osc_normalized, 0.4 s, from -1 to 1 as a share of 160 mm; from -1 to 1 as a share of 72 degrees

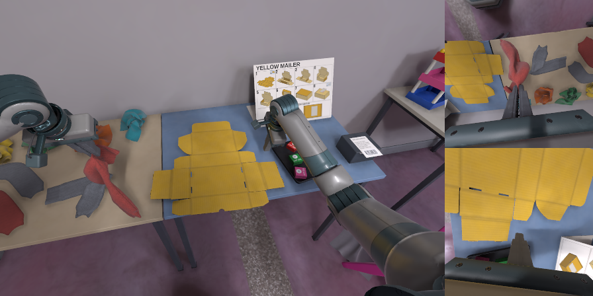R 700 -331 857, 24 -2 -97, 97 -9 24, 0. L 607 251 1067, 40 -1 -92, -1 100 -1, 3. Base. Camera 135 -16 1514, 67 -15 -73, -21 -98 0

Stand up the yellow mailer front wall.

[0.000, 0.000, 0.000, 0.000, 0.000, 0.000, 1.00, 0.248, -0.056, -0.464, 0.007, 0.008, -0.004, 1.00, 0.000, 0.000, 0.000]
